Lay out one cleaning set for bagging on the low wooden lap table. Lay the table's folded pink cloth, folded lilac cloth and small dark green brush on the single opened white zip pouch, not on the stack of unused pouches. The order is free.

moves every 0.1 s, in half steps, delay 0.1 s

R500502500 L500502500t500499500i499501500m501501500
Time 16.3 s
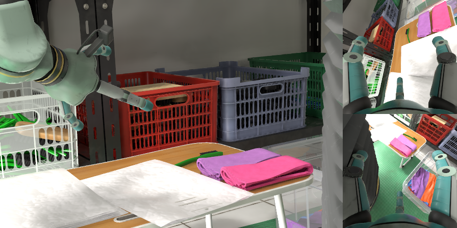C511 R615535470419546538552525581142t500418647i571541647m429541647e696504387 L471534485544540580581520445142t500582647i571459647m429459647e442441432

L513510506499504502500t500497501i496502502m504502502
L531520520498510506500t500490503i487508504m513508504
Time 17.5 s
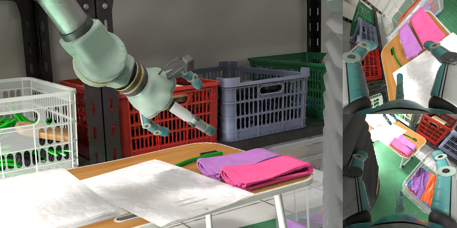C511 R615535470419546538552525581142t500418647i571541647m429541647e696504387 L509550506562554558549531418110t500563646i554468647m446469647e447461438

L600550560496532515500t500494500i492505500m504502500
L598548561496530515500t500494500i496502500m504502500
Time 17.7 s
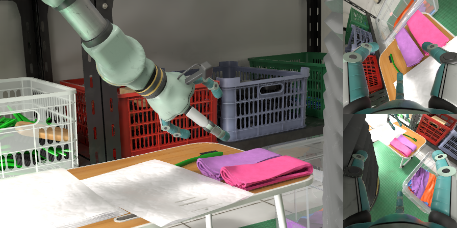C511 R615535470419546538552525581142t500418647i571541647m429541647e696504387 L518554510564557551539533414102t500560647i551471647m449471647e451466444

L584542553496526515500t500493500i496502500m504502500
L567532542499520513500t500493500i496502500m504502500
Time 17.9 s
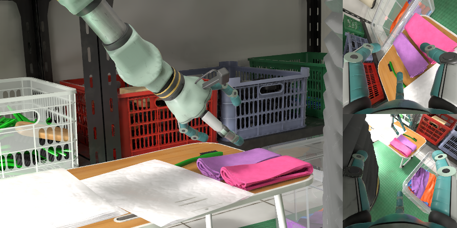C511 R615535470419546538552525581142t500418647i571541647m429541647e696504387 L528559516566561543528533410094t500555647i547473647m452472647e460469457

L543522527499514508500t500499500i496502500m504503500
Lt500501500m504503500
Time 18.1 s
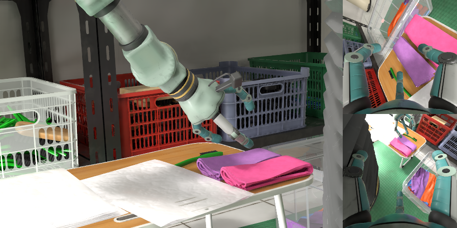C511 R615535470419546538552525581142t500418647i571541647m429541647e696504387 L533561519566564540523534409088t500551647i545474647m454473647e464470462

L508504506t500498500i498501500
Lt500495500i494503500m505503500
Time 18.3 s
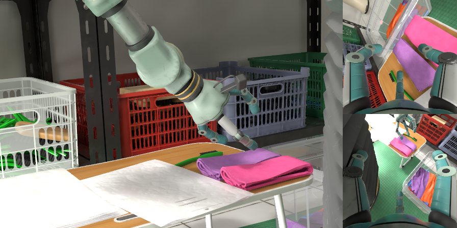C511 R615535470419546538552525581142t500418647i571541647m429541647e696504387 L534561520566564539521534408087t500553647i544475647m456475647e465470464

L500502500t500486499i485509498m515508498
Lt500497500i496503500m505503500
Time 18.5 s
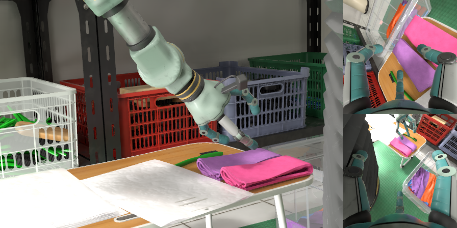C511 R615535470419546538552525581142t500418647i571541647m429541647e696504387 L534561520566564539521533408076t500547647i539477647m460477647e466470464

Lt500502500i504498500m497498500
hold
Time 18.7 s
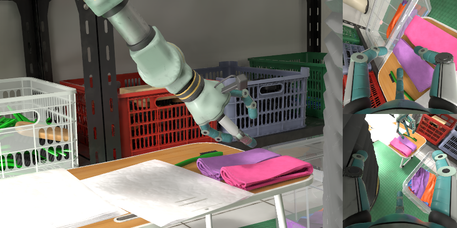C511 R615535470419546538552525581142t500418647i571541647m429541647e696504387 L534561520566564539521533408071t500546646i537479646m463479646e466470464

L498502499
L496504498
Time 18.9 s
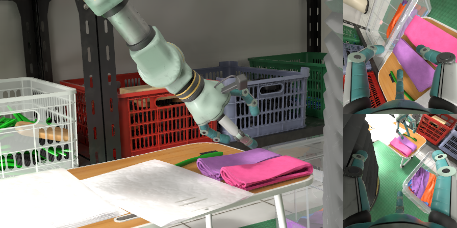C511 R615535470419546538552525581142t500418647i571541647m429541647e696504387 L534561520566564539521533408081t500549647i542476647m458476647e466470464

hold
hold
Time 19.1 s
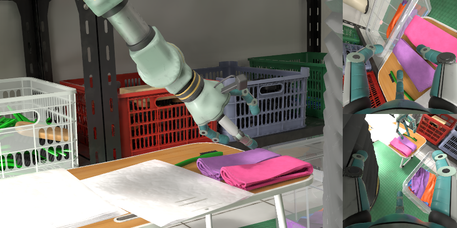C511 R615535470419546538552525581142t500418647i571541647m429541647e696504387 L534562519566564539521533408082t500549646i542476647m457475647e466470464

hold
L497522512
L493542521
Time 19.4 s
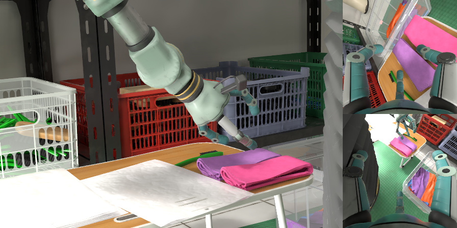C511 R615535470419546538552525581142t500418647i571541647m429541647e696504387 L534562520566564539521533408082t500549646i542476647m457475647e466470464

L496556524
L497558518
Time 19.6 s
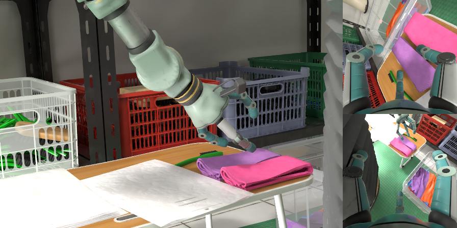C511 R615535470419546538552525581142t500418647i571541647m429541647e696504387 L533566522566564539521533408082t500549646i542476647m457475647e469473466

L499556513
L501552507t500496500i496502500m504502500
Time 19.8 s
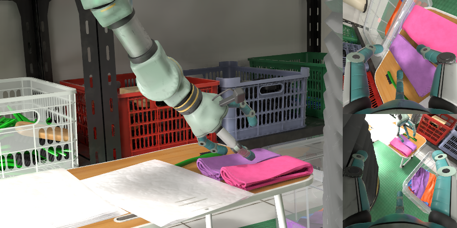C511 R615535470419546538552525581142t500418647i571541647m429541647e696504387 L533570523566564538521533408082t500549646i542476647m457475647e473477467

L499540502t500495500
L496528498t500491500i492504500m508504500
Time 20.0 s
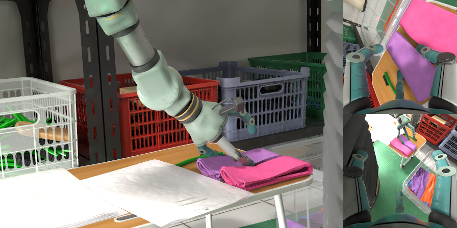C511 R615535470419546538552525581142t500418647i571541647m429541647e696504387 L533574524566564539521533408081t500548647i542476647m458476647e474478468

L493518497t500488500i490506500m510506500
L492516494t500488500i490506500m510507500
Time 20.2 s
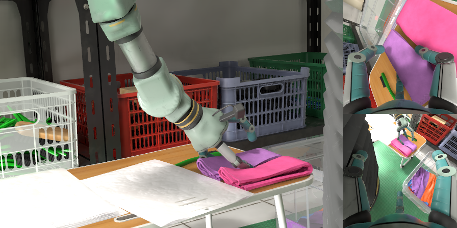C511 R615535470419546538552525581142t500418647i571541647m429541647e696504387 L533576524566564539521533408070t500542647i537478647m464477646e476481467

L492516494t500488500i490506500m509508500
L493516495t500488500i489506500m509508500
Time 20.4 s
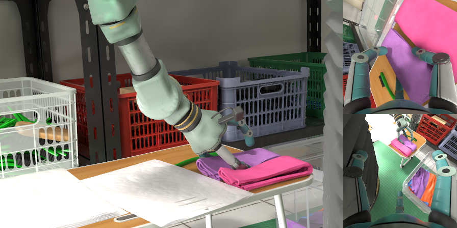C511 R615535470419546538552525581142t500418647i571541647m429541647e696504387 L532577524566564539521534408058t500536647i533481647m469479646e476481467

L495514496t500489500i490506500m508508500
Lt500497499i496502499m502504499
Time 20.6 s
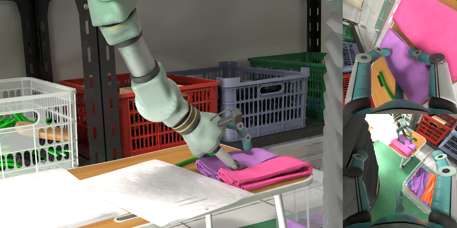C511 R615535470419546538552525581142t500418647i571541647m429541647e696504387 L532578523566564539521533408041t500527647i525485647m476483646e477482467

Lt500491497i489507495m510509496
Lt500486494i482510491m516512492
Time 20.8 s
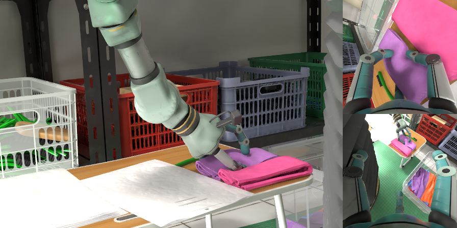C511 R615535470419546538552525581142t500418647i571541647m429541647e696504387 L531579523566564539521533408034t500524646i522487647m480485646e477482467

Lt500485494i481511491m517513492
Lt500491497i489506495m510507495
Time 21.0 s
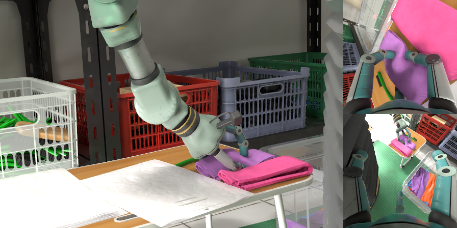C511 R615535470419546538552525581142t500418647i571541647m429541647e696504387 L531579523566564539521533408019t500518644i515491643m485490643e477483467

Lt500494498i493504497m508505496
L498498499t500492497i491505496m510506495
L496480498t500490496i489506495m512507494
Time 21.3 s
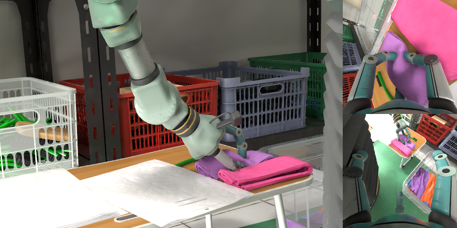C511 R615535470419546538552525581142t500418647i571541647m429541647e696504387 L531579523566564539521533408018t500517644i514492643m485491644e477482467

L493458497i488507494m513508493
L489436495t500494498i493504498m508504497
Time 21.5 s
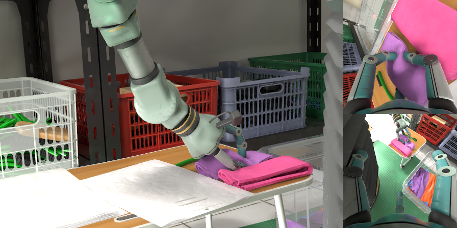C511 R615535470419546538552525581142t500418647i571541647m429541647e696504387 L531578523566564539521533408017t500516644i514492643m485492644e476482467

L487424494t500498500i498501500m504502500
L488428493
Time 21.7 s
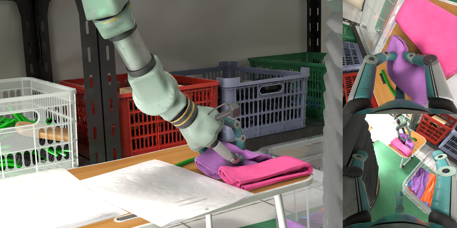C511 R615535470419546538552525581142t500418647i571541647m429541647e696504387 L530573522566564539521533408017t500516644i513492643m485492644e472478466

L491440496t500496499i497502499m506502498
L494464498500500500500i496503498m507503497
